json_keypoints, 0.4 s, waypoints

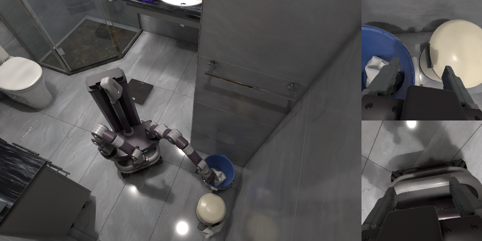R 286 15 388, 0 0 -100, 0 -100 0, 94. L 624 461 349, 54 26 -80, 48 -88 4, 79. Camera 878 92 1950, -46 19 -87, 39 92 0
{"right": {"points": [286.2, 15.1, 507.9, 286.1, 71.9, 387.8, 286.1, -42.1, 388.0]}, "left": {"points": [559.0, 429.4, 445.0, 648.2, 417.7, 351.3, 600.5, 504.4, 347.6]}}

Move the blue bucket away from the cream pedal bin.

{"right": {"points": [286.0, 14.8, 508.0, 286.1, 71.7, 388.0, 286.0, -42.3, 388.1]}, "left": {"points": [505.6, 455.3, 463.2, 594.8, 453.3, 368.9, 517.4, 510.8, 346.4]}}
